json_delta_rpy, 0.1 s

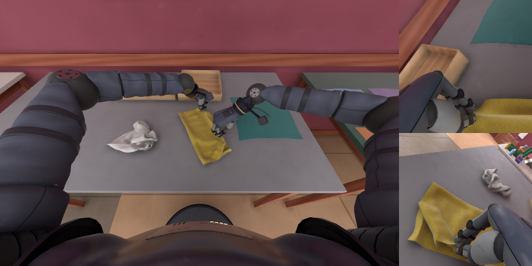R 466 -92 32, -2 7 -100, -23 97 7, 0, tips 15 38 125, 25 49 125, 7 52 126, -10 43 56, -22 42 51. L 635 -18 31, -1 0 -100, -82 57 0, 0, tips 16 -36 125, 24 -48 125, 6 -48 124, -11 -43 56, -22 -42 51. Base. Head 0 54. Camera 123 0 522, 58 0 -81, 0 -100 0

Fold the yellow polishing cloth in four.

{"right": {"position": {"x": -0.2, "y": -3.2, "z": -0.4}}, "left": {"position": {"x": -0.8, "y": -3.1, "z": 0.1}}}
